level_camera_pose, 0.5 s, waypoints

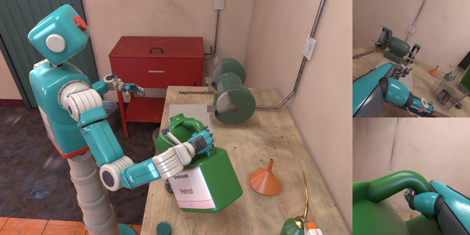R 79 462 541, 31 45 84, 82 -57 0, 0, tips 24 43 67, 13 23 47, 3 22 47, -6 19 44, -14 20 44. L -192 596 979, 42 12 -90, -91 3 -42, 63, tips 10 8 81, 14 -69 82, 3 -70 83, -8 -70 80, -19 -69 68. Camera 1657, -1 60 80, 100 1 0
R520616385531545584582443500000t500500500i500500500m500500500r500500500l500500500 L452649495542512410409503458063t500500500i500500500m500500500r500500500l500500500

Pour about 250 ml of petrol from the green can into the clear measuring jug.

R521612393532558575576437517000t499505496i501508489m500507491r499508491l500508483
